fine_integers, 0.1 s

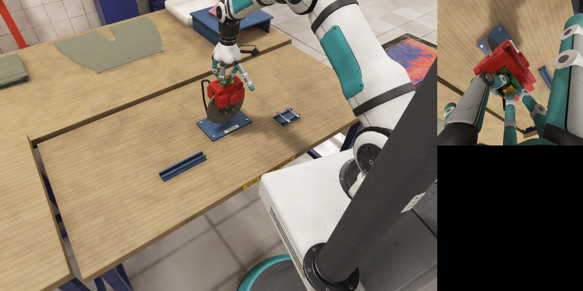R 710 102 241, -3 7 -100, -26 96 7, 10, tips 0 -16 146, 112 -37 130, 5 9 147, -7 9 147, -113 -37 129. Base. Camera -167 412 892, 64 -20 -74, -32 -95 -2
70957,10164,24093,4027,-30900,-1080,959,0,-1643,14621,11246,-3665,12953,524,912,14718,-675,922,14722,-11281,-3661,12924,0,0,0

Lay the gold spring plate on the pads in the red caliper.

70929,10144,23919,4024,-30903,-1081,0,0,88,13571,11185,-3625,13015,-73,-316,13934,20,-249,13955,-11387,-3665,12815,-2,-3,1
